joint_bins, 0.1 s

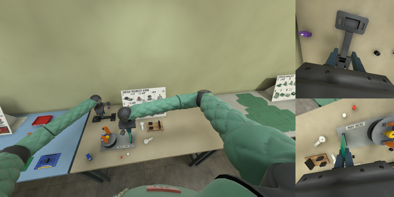R joints 65 24 -96 117 -118 87 -82, 532 76 154, 0 0 -100, 4 100 0, 5. L joints 41 43 -56 87 56 -84 125, 795 338 53, 0 0 -100, -100 -1 0, 42. Torso joints 930. Base. Camera 148 -8 843, 72 -10 -69, -14 -99 0

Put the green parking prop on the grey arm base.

128 128 128 128 128 128 128 1 127 127 128 127 127 129 128 97 128 128 128 128
